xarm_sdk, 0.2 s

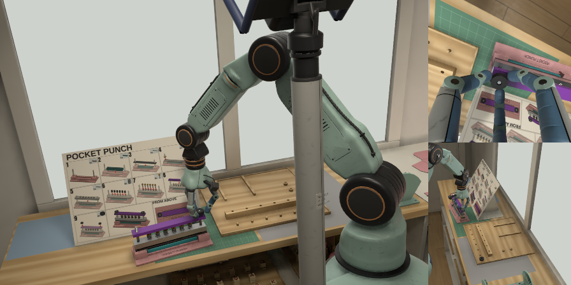R 430 249 110, 0 2 -100, 31 95 2, 31, tips 0 -23 147, 20 12 147, -21 12 146. Base. Camera -601 646 787, 84 -38 -38, -44 -90 -7
arm.set_servo_cartesian([430.4, 248.9, 109.7, 179.1, 0.0, 161.7])
arm.set_gripper_position(184)
arm.move_thumb(0.0, -23.0, 146.8)
arm.move_index(19.9, 11.9, 146.5)
arm.move_middle(-20.6, 12.1, 146.4)
base.move(0.0, 0.0, 0.0)

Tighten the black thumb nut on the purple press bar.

arm.set_servo_cartesian([430.4, 248.8, 109.7, 179.6, 0.0, 188.2])
arm.set_gripper_position(182)
arm.move_thumb(0.0, -22.3, 146.8)
arm.move_index(20.0, 12.1, 146.5)
arm.move_middle(-20.2, 12.4, 146.4)
base.move(-0.1, 0.1, 0.0)
